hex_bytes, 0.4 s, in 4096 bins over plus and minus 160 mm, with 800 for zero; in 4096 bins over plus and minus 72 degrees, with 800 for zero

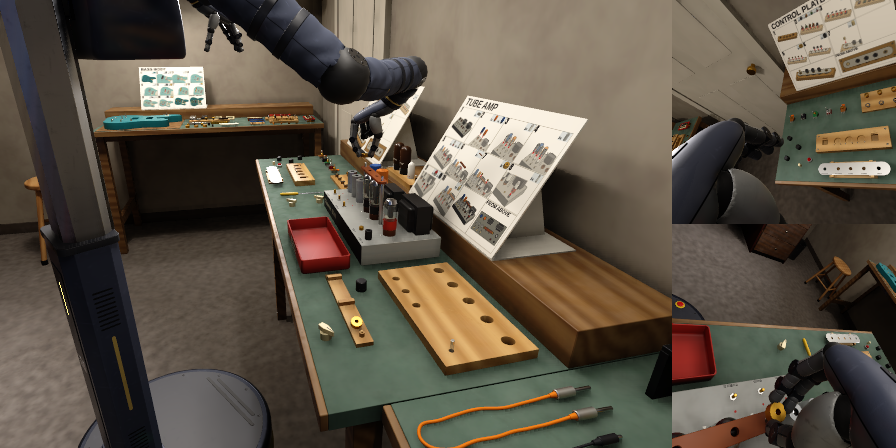R 75 245 1077, -1 100 0, -88 0 48, 12, tips 15 32 124, 24 60 125, 6 58 126, -10 43 56, -22 42 51. L -354 -3 1447, 0 100 0, -72 0 -70, 96, tips 15 12 123, 21 -106 124, 4 -106 125, -13 -107 122, -28 -104 102. Base. Camera 450, 0 38 92, 100 0 0

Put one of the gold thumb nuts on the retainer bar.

7B982383E7FF7FA7D7FFF800800800800800800800800800800800800800800800800800800800800800000800800800800800800800800800800800800800800800800800800
